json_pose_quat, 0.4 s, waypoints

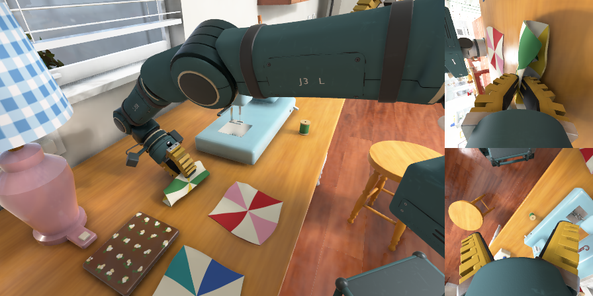R 464 21 314, 0 0 -100, 0 100 0, 87. L 458 480 29, -59 -54 -60, 50 34 -80, 1. Camera -21 513 402, 81 -21 -54, -28 -96 -4
{"right": {"position": [0.464, 0.021, 0.314], "rotation": [0.000, 0.000, -1.000, 0.000], "gripper": 0.087}, "left": {"position": [0.458, 0.480, 0.029], "rotation": [0.162, -0.393, -0.802, 0.419], "gripper": 0.001}}

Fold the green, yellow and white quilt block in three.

{"left": {"position": [0.457, 0.480, 0.029], "gripper": 0.000}}
